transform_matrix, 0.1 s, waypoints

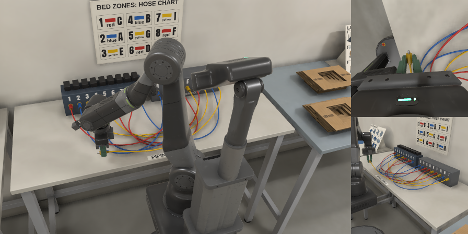R 291 265 67, 0 0 -100, 99 -12 0, 15. Base. Camera -611 331 1006, 71 -28 -65, -33 -94 6
matrix: 0.117 0.993 0.004 0.291 0.993 -0.117 -0.001 0.265 0.000 0.004 -1.000 0.067; gripper: 0.015
base: 0.000 0.000 0.000

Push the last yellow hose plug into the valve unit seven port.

matrix: 0.400 0.916 0.002 0.338 0.916 -0.400 -0.001 0.238 0.000 0.002 -1.000 0.103; gripper: 0.000
